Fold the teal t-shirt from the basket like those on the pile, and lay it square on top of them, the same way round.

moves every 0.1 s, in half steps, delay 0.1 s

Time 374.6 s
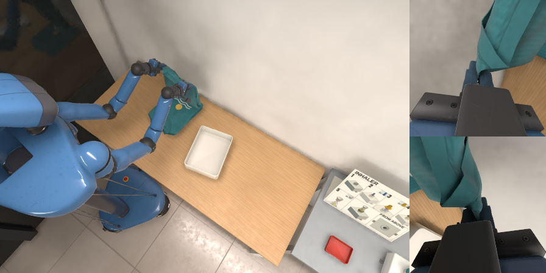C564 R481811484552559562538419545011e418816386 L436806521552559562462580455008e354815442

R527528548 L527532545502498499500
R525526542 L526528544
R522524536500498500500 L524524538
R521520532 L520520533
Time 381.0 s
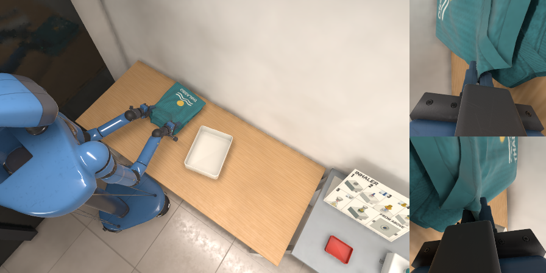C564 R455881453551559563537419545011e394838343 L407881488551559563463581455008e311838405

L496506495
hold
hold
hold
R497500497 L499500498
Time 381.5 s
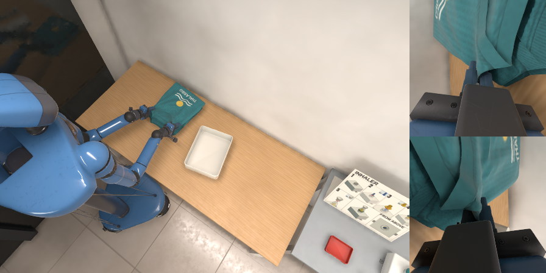C564 R454883453551559563537419545011e394838343 L406882487551558563463581455008e310838405

R496502495 L497500497
R495502494 L495500494
R494502492499498498500 L496502493
R492504491 L495504491500502500500
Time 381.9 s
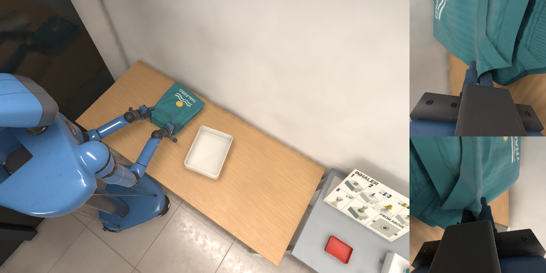C564 R454883452551559563537419545011e394838342 L405882486551558563463581455008e309838404

R494504489502500499500 L492504491
R495502491 L492504491500500500500
R494502492 L495504491
R495502494 L498504494
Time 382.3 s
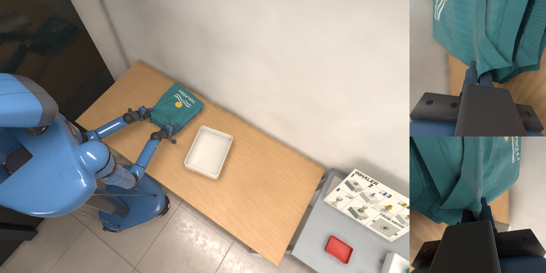C564 R452884450552558563536418545011e393838339 L404883485552558563463581455008e308838403

R496502495 L497504497500500500500
L497502497
hold
hold
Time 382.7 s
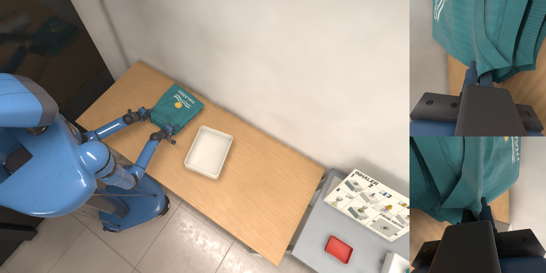C564 R452884449552557563536418545011e392838339 L403884483552558563464582455008e307838403

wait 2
R502492499500500500519 L501492502500500500520
R503484500 L501484502
R501486502 L501486502
L500494500
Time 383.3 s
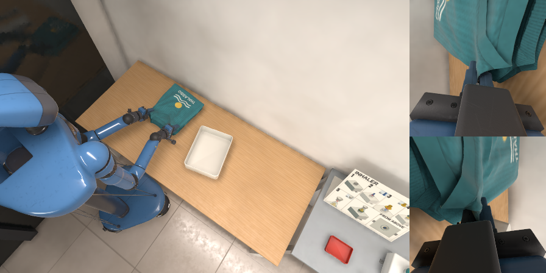C564 R452882449552557563536418545011e392838338 L404882484552558563464582456008e307838403

R496496498501500502500 L497498497
R492496494 L494498492
R488496486 L488496486
R486494480 L486494480
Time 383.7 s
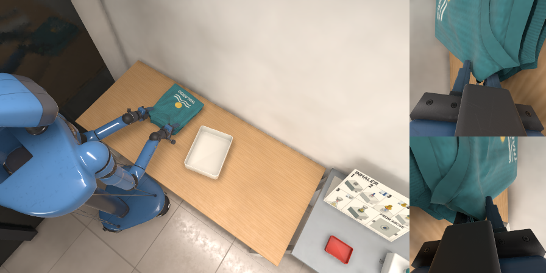C564 R451881449551557564536418545030e392838337 L403881483552558563463582455028e306838402

R481492474 L482494476
R477492472 L480494473
R476492471 L476492471
R477492470 L474490469
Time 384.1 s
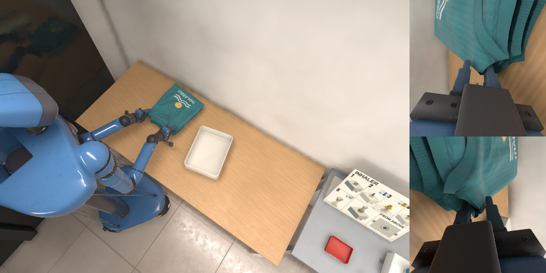C564 R447880444551558564536418545030e389838332 L399880478552558563463582455028e301838399

R476492468 L474490469
R476490468 L476490471
R474486469 L476488468
R474482469 L476486468
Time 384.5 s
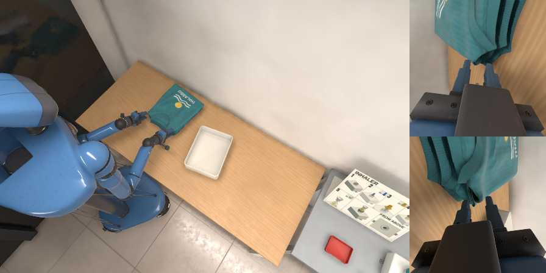C564 R442878437551558564536418545030e387838324 L393878471552558563463582455028e293837395

R474482469 L477482470
R477482472 L477480472
R482484478 L482482478
R489488483 L487486485
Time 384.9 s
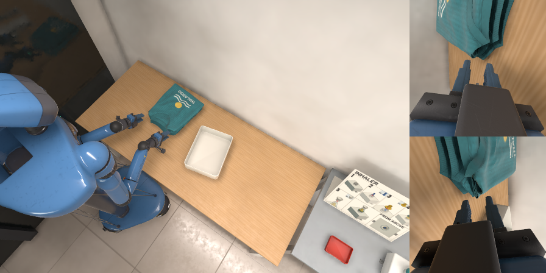C564 R436874430551557564536418545030e385836316 L388874464552558563463582455028e286835393

R495494491
L500498497
L500500500
hold
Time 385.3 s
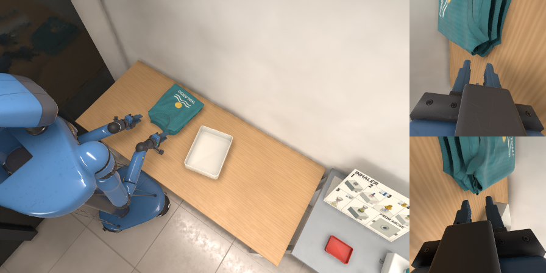C564 R434872428551557564536418545030e385836313 L386872462552558563464582455028e283834392

hold
hold
R499492496500500500540 L497494500500498500540
R496486493500500500540 L493486498500498500540
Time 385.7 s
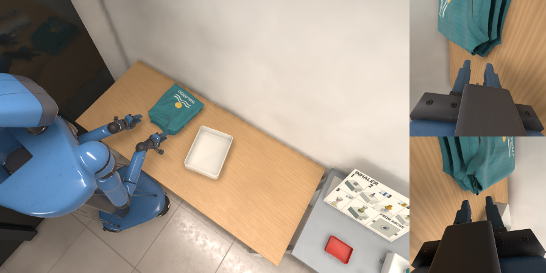C564 R434872428551557564536418545030e385836313 L386872462552558563464582455028e283834392

R494476484500500500540 L486476493500500500540
R491464476500500500540 L481464490500500500540
R490454469500500500527 L475452489500500500540
R489448465 L473444489502500499527
